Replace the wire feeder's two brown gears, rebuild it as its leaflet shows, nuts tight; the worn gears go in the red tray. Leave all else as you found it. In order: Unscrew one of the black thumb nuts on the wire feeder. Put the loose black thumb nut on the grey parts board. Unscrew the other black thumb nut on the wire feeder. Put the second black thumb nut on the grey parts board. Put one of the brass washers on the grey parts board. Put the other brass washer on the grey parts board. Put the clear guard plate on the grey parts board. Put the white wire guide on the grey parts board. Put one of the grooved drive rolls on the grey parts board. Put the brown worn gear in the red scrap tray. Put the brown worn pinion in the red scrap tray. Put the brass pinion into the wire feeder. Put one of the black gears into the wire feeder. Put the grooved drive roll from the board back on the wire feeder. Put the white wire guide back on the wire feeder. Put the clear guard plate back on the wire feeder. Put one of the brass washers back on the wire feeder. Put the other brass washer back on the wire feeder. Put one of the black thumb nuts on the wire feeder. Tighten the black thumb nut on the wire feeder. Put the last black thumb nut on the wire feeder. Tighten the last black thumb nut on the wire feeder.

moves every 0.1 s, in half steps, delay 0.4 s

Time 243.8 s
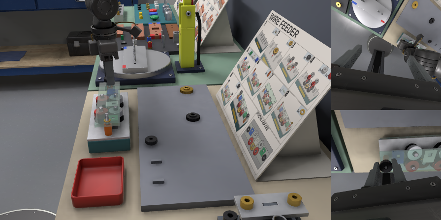C528 R459606489501600500535500406029e483525437 L456519528500600500539500408110e402431564

R500500500500468500500
R499500498500468500500
R499498498500466500500
R499500498500466500500
R500498500500468500500
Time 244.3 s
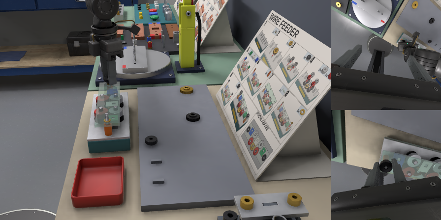C528 R458606489500600500560500420029e483524437 L456519528500600500539500408110e402431564

R500498500499468498500
R500498500500472500500
R500500500500484500500
hold
hold
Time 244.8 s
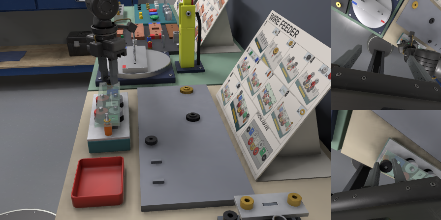C528 R458606489501600500580499440029e483524438 L456519528500600500539500408110e402431564

R500500500500488500500
R500500500500460500500
R500500500500436500500
R500500500500424500500
R500500500499420498500
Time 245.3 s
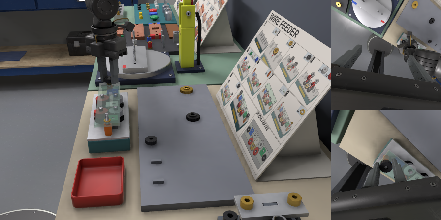C528 R458606489501600500586500449029e483524437 L456519528500600500539500408110e402431564

R500500500499420498500
R499500498498422501500
R499500498498422501500
R499500498500422500500
R499500498500422500500
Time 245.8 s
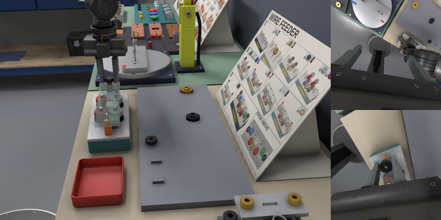C528 R458606490501600500599499511029e483523438 L456519528500600500539500408110e402431564

R499498498500420500500
R499500498499420498500
R500498500499422498500
R500498500498422501500
R500498500498422501500
